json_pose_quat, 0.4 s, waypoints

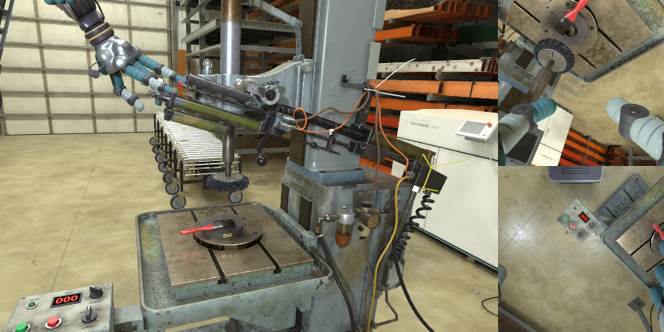R 547 59 833, 0 0 -100, 0 100 0, 202, tips 0 -119 232, 37 116 235, 0 116 235, -37 116 235. L 518 498 556, 27 49 -83, -96 11 -25, 68, tips 0 50 232, 37 -168 203, 0 -47 234, -37 -165 206. Camera 1340 -418 648, -40 88 -26, 91 42 3
{"right": {"position": [0.547, 0.059, 0.833], "rotation": [0.001, 0.000, -1.000, 0.002], "gripper": 0.202, "thumb": [0.000, -0.119, 0.232], "index": [0.037, 0.116, 0.235], "middle": [0.000, 0.116, 0.235], "ring": [-0.037, 0.116, 0.235]}, "left": {"position": [0.518, 0.498, 0.556], "rotation": [0.280, -0.663, 0.689, 0.089], "gripper": 0.068, "thumb": [0.000, 0.050, 0.232], "index": [0.037, -0.168, 0.203], "middle": [0.000, -0.047, 0.234], "ring": [-0.037, -0.165, 0.206]}}

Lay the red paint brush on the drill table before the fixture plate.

{"right": {"position": [0.551, 0.053, 0.832], "rotation": [0.001, -0.002, -1.000, 0.001]}, "left": {"position": [0.524, 0.498, 0.542], "rotation": [0.294, -0.656, 0.691, 0.070], "gripper": 0.069, "index": [0.037, -0.166, 0.205], "middle": [0.000, -0.048, 0.235]}}
